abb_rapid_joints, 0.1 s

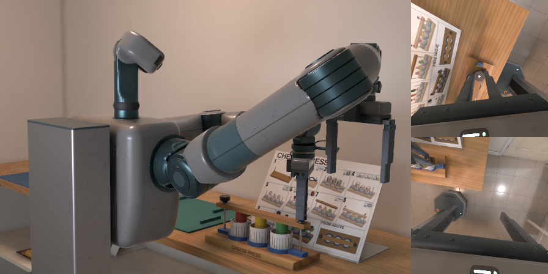R joints 17 119 4 120 -55 94 -152, 352 -482 330, 0 0 -100, 0 -100 0, 128. L joints 94 -11 -84 80 -87 96 -151, 512 -213 147, -1 0 -100, -88 -47 0, 30. Torso joints 705. Base. Camera -814 -1181 592, 69 71 -14, 72 -70 1
T_ROB_R: MoveAbsJ [16.9,119.0,3.8,120.3,-54.9,93.7,-152.0], vmax, fine, tool0;
T_ROB_R: g_MoveTo 128.0;
T_ROB_L: MoveAbsJ [93.8,-11.1,-83.9,79.7,-87.1,95.9,-150.8], vmax, fine, tool0;
T_ROB_L: g_MoveTo 30.4;
Set_torso [705.1];
Set_base [0.0,0.0,0.0];

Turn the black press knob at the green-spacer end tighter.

T_ROB_L: MoveAbsJ [93.9,-11.0,-84.0,80.0,-87.3,95.5,-143.0], vmax, fine, tool0;
T_ROB_L: g_MoveTo 44.4;
Set_base [-0.1,-0.1,0.0];
